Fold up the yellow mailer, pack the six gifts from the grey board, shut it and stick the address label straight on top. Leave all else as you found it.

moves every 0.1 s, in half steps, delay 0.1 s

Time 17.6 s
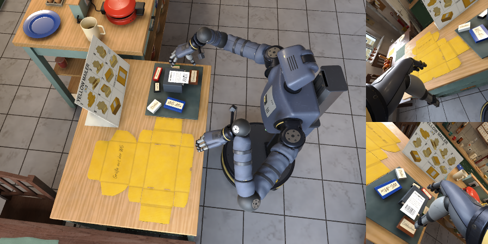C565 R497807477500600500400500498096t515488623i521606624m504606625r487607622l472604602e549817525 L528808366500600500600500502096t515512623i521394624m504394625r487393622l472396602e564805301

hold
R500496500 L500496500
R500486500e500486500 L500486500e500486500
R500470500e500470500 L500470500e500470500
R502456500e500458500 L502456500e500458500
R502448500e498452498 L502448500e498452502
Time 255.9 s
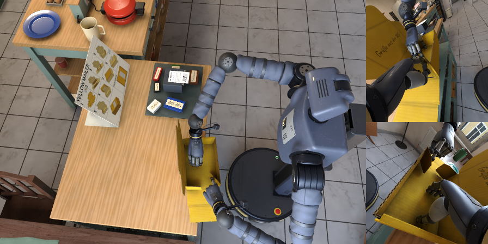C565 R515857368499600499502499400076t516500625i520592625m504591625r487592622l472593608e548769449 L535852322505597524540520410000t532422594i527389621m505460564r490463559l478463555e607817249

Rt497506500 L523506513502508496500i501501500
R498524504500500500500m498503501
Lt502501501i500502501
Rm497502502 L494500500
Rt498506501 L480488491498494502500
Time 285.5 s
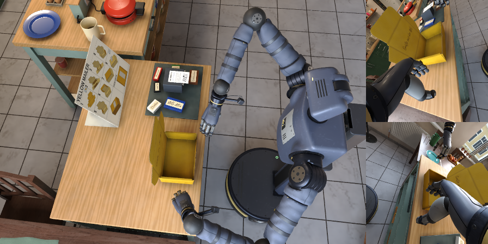C565 R532820393500600499458499409080t515499625i521594626m504594626r487595622l472596607e573726472 L500827299500600500540500408056t515489624i521418625m504418626r487417622l473416610e574806253

L525492439500472500500t500510500i500490500m500490500r500490500l499491497
L520496455500480500500t500509500i500492500m500492500r500492500l499492497
L511498477500490500500l500493498
Ll500495498
Lr500499500l500498499
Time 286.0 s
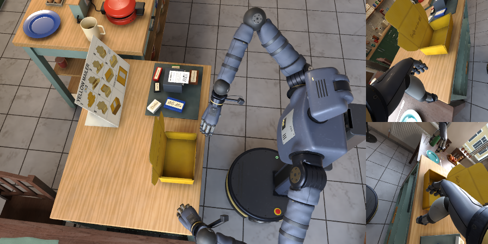C565 R532820393499600499458499409080t515499625i521594626m504594626r487595622l472596607e573726472 L505825287499600500556500417080t515501625i521406625m504406626r487406622l473405607e588799243

hold
L500500498
Rt500499500i500502500m500501500r500499500
Rt500495500i501506500m501504500r500483498l501492503
Rt500492499i502506500m502508500r501455480l504467501
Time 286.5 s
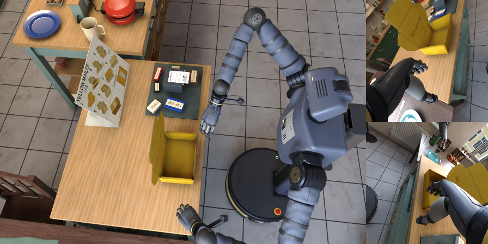C565 R532820393499600499458499409082t515498625i521596626m504595626r487593622l472595607e573726472 L505825287500600500556500417080t515501625i521406625m504406626r487405622l473404607e588799243

Rt500491499i502506500m502510500r503450456l507446481
Rt500494499i502506499m501508500r503469451l505456458
Rt500497499r502490471l502481456
Rr500499491l500498476
Rr500500498l500501490
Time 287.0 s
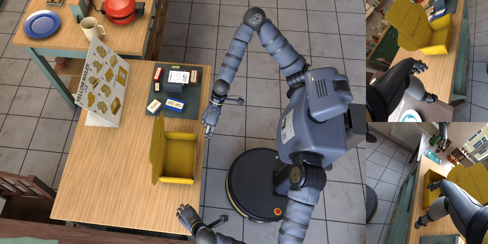C565 R532820393499600499458499409096t515489623i524605625m506606626r490539570l478539564e573726472 L505825287500600500556500417080t515501625i521406625m504406626r487405622l473404607e588799243

R498500502m500500499r500501496
R493502518500498500500r500500498
R486506539t500501501i500499501m500498500r500500498e513556559
R477508561500496500500e524588583
R470510580500496500500t500503501i500498500m500497500e534600584 L500500504
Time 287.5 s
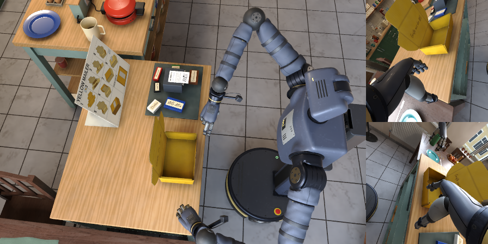C565 R529821400499600499460499408096t515489623i524604625m506605625r490540567l478539560e576737483 L505825287500600500556500417080t515501625i521406625m504406626r487405622l473404607e588799243

R464510588500496500500
R464508586500496500500t500503501i500499501m500498500
R464508582500496500500t500505501i500497501m500498500r500500499l501500499
R464510584500496500500t500502500i500498500
R464512586500496500500t500503501i500497501m500498501e519528517
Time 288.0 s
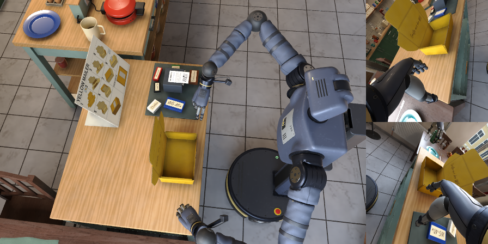C565 R521824421499600499463499407093t515494625i524601626m506602625r490540566l479539560e583752494 L505825287500600500556500417080t515501625i521406625m504406626r487405622l473404607e588799243

R466510584500496500500t500499500i500501500m500499500e513522511
R471506569500496500500i500499500e508516508
R480504549
R491502526
hold
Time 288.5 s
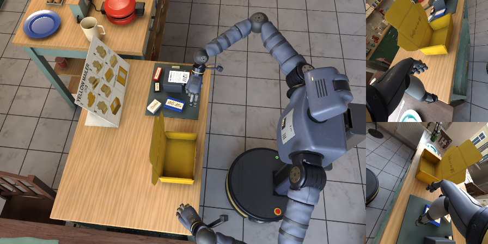C565 R513826439500600498466498406092t515493625i524599626m506600625r490540566l479539559e587758498 L505825287500600500556500417080t515501625i521406625m504406626r487405622l473404607e588800243

hold
hold
B504500500
B516500501
B532500501
B545500502
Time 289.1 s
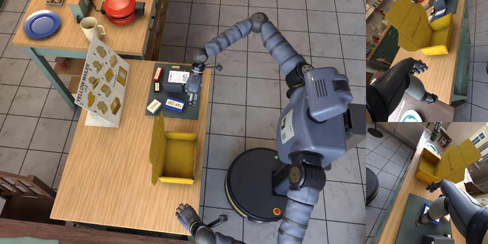C565 R511825440499600499465498406092t515493625i524599626m506600625r490540566l479539559e581758499 L502825288499600500556501417080t515501625i521406625m504406626r487405622l473404607e581799244

B551500503
R492504500 B550500503
B542500502
L508494500500498500500 B528500501
hold
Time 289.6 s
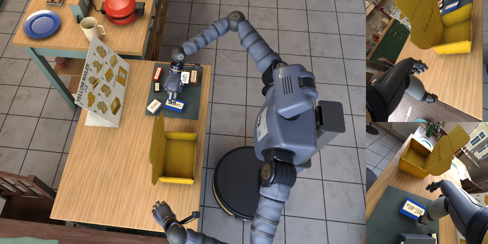C565 R484826443500600499466499406092t515493625i524599626m506600625r490540566l479539559e557758501 L475826291500600500556500417080t515501625i521406625m504406626r487405622l473404607e559799247

hold
L510496498
hold
hold
hold
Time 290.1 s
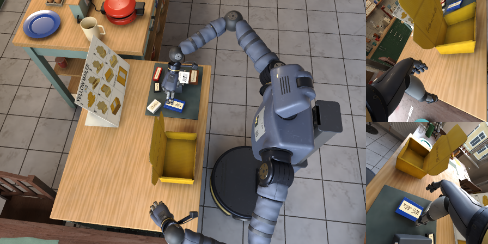C565 R484825443499600499466498406092t515493625i524599626m506600625r490540566l479539559e557758501 L476825290500600500557500418080t515501625i521406625m504406626r487405622l473404607e559799247

hold
hold
hold
hold
R500518502
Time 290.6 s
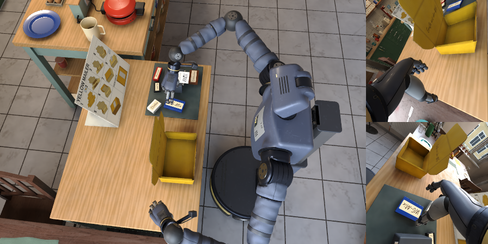C565 R484825443499600499466498406092t515493625i524599626m506600625r490540566l479539559e557758502 L476825291500600500557500418080t515501625i521406625m504406626r487405622l473404607e559799247

R502538502502500498500
R504556502
R502564500502500500500
R500558500e488522495
R498542498e490512494
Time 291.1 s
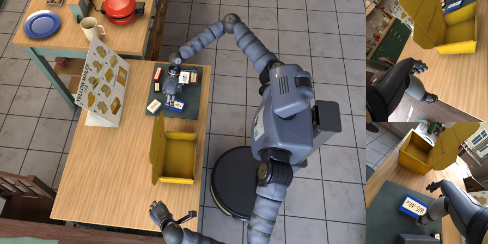C565 R484836444501600500466500406092t515493625i524599626m506600625r490540566l479539559e555763501 L475825291500600500557500418080t515501625i521406625m504406626r487405622l473404607e559799247

R500522498
R502508500
hold
hold
hold
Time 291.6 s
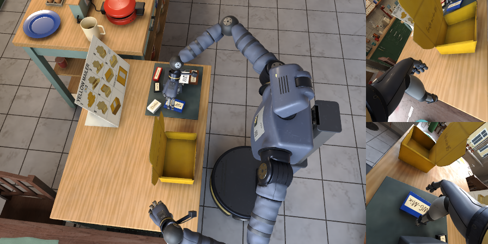C565 R484842443500600500466500406092t515493625i524599626m506600625r490540566l479539559e554764500 L475825291500600500557500418080t515501625i521406625m504406626r487405622l473404607e559799247

hold
R500516500
R500532502500502500500
R500544502
R500544502500502500500
R500540500
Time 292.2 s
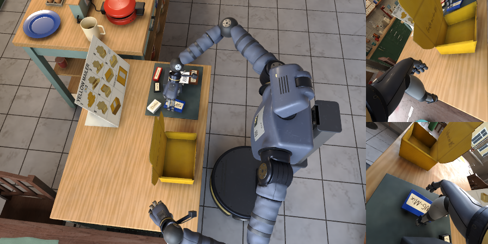C565 R484848444500600500465500406092t515493625i524599626m506600625r490540566l479539559e553767500 L475825291500600500557500418080t515501625i521406625m504406626r487405622l473404607e559799247

R500532500
R500518500
R502506500
hold
Rt500503500i500497500m500496500
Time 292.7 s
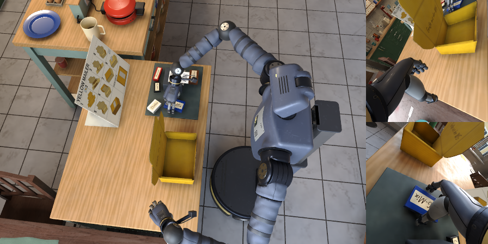C565 R484855444500600500464500407092t515493625i524599626m506600625r490540566l479539559e552771499 L475825291500600500557500418080t515501625i521406625m504406626r487405622l473404607e559799247

Rt500511500i500489500m500488500
Ri500489500m500488500
Rt500509499i500490499m501488500
Rt500509500i500490500m501490500
Rt500501500i500495500m500499500
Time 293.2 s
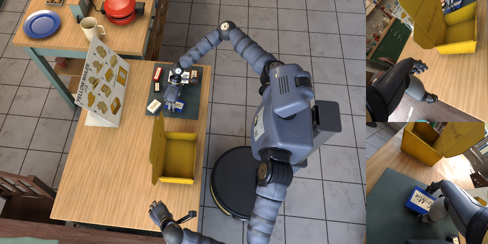C565 R484855444500600500464500407068t515504625i524587625m506587625r490540566l479539559e552771499 L475825291500600500557500418080t515501625i521406625m504406626r487405622l473404607e559799247

Rt500508500i500498500m500498499
Rt501519500i499495500m499494499r500500497l500500498
Rt502526498i499490499m500489498
Rr500500497l501500497
R500498500i499487499m500487498r500500497e500492500
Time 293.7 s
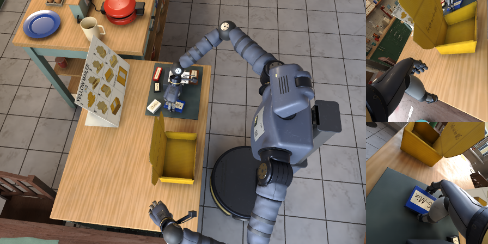C565 R484855444500600500464500407064t515507625i524585625m506586625r490540563l479539557e552771499 L475825291500600500557500418080t515501625i521406625m504406626r487405622l473404607e559799247

Rr500500497l501501497
R500496498r500500497
R500484500
R498468500r500501497l500500498
R500454500
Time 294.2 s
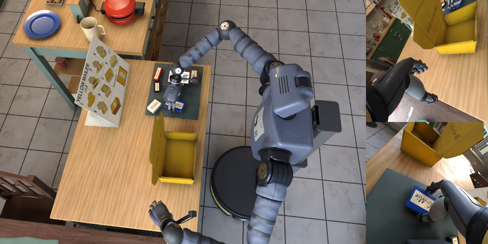C565 R484854444500600500465500406064t515507625i523585625m506585625r490540560l479540554e552770499 L475825291500600500557500418080t515501625i521406625m504406626r487405622l473404607e559799247

R504452500
R504468500t500524497r499501499l500501499
hold
hold
Rr500501499l500501499
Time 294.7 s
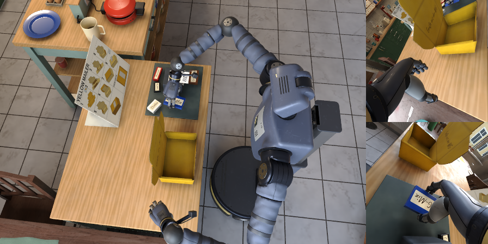C565 R484845444500600500464500407064t515507624i523585625m506585625r490541557l479541552e554766501 L475825291500600500557500418080t515501625i521406625m504406626r487405622l473404607e559799247

R500494500
R500466500e502478500
R502438498500502500500t502524498r500502499e512466505
R515424477500508500500e522454509
R530428455500516500500
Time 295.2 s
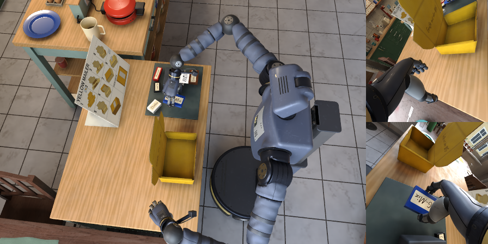C565 R484838444500600500464500407064t515507624i523585625m506585625r490542556l478542551e555762501 L475825291500600500557500418080t515501625i521406625m504406626r487405622l473404607e558800247

R543458432500526500500e514460501
R546488416500534500500e500466494
R544502414500534500500
R538502422500530498500e475466477
R533502424500530498500e469496479
